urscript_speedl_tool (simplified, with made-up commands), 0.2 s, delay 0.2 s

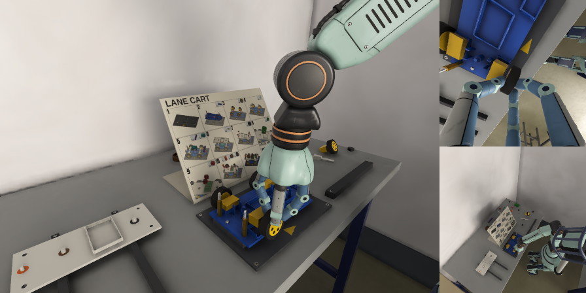R 108 272 337, -3 100 5, 62 6 -78, 15, tips 0 -22 148, 11 7 145, -10 7 145. Base. Camera 360, 0 37 93, 100 0 0

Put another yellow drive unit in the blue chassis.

speedl(in_tool([0.000, 0.000, -0.002, 0.00, -0.02, 0.00]), a=5)
rq_move(255)
set_thumb([0.000, 0.000, 0.000])
set_index([0.000, 0.000, 0.000])
set_middle([0.000, 0.000, 0.000])
set_base([0.000, 0.000, 0.00])
